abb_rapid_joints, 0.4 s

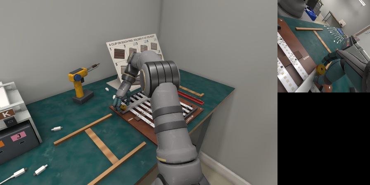R joints 31 42 -1 65 28 98 -133, 462 -162 37, 0 0 -100, -16 99 0, 46, tips 13 10 104, 18 69 105, 4 69 105. Torso joints 379. Base. Camera 21 172 450, 61 -60 -52, -69 -72 2
MoveAbsJ [31.0,41.5,-0.9,65.3,28.0,98.4,-133.4], vmax, fine, tool0;
g_MoveTo 46.4;
Set_thumb [12.5,9.7,104.1];
Set_index [18.0,69.0,105.3];
Set_middle [3.7,68.6,105.4];
Set_torso [378.7];
Set_base [0.0,0.0,0.0];

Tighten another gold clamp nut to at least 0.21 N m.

MoveAbsJ [31.0,41.6,-0.9,65.8,28.0,97.9,-133.6], vmax, fine, tool0;
g_MoveTo 47.2;
Set_thumb [12.1,10.0,104.1];
Set_index [17.9,69.0,105.2];
Set_middle [3.7,69.2,105.3];
